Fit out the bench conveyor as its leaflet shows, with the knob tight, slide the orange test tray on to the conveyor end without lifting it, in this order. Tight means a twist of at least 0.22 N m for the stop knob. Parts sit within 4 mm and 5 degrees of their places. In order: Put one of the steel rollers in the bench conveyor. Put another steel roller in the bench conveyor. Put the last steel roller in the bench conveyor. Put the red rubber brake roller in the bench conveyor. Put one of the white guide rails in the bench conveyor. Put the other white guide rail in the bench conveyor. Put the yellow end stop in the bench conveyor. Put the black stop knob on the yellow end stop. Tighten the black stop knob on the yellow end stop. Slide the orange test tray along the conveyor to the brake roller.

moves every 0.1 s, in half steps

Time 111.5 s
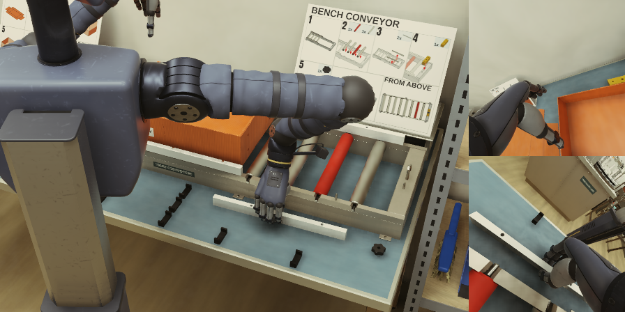C538 R522777540504599513467514407012t515532624i521560626m503560626r488562621l472561610e553671512 L439689638500600500498500400096t515512623i521394624m504394625r487393622l472396602e374683589

Rt500502500i500499499m501494499r500496500l500494500
Rt501514495i500492497m501496498r500492500l500495500
Rt504531486i499484493m501493496
Rt506543475i499476489m501488493
Rt506541477r501493497
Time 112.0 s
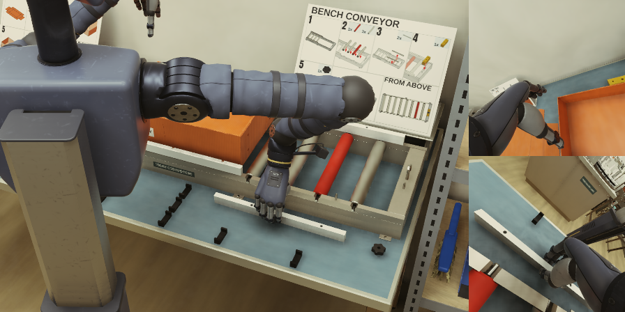C538 R522777540504599513467514407007t516536623i520559625m505558626r487557622l472555610e553671512 L439689638500600500498500400096t515512623i521394624m504394625r487393622l472396602e374683589

Ri499475488m500487493r501492497l500499500
Rt505539478i500474488m500486493
hold
hold
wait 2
R502502501
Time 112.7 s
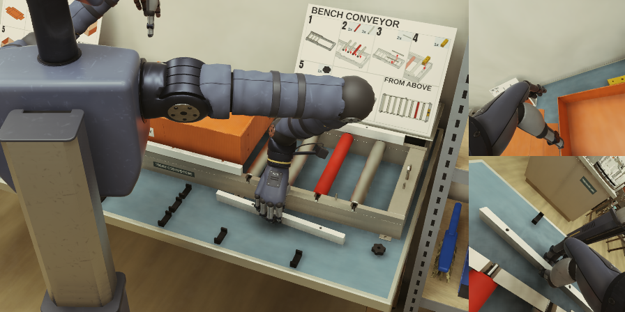C538 R522777540504599513467514407007t517536623i521559626m504558625r488555622l472554610e553671512 L439689638500600500498500400096t515512623i521394624m504394625r487393622l472396602e374683589

hold
Rt502539478m500488494
hold
hold
R501496498
R501490498
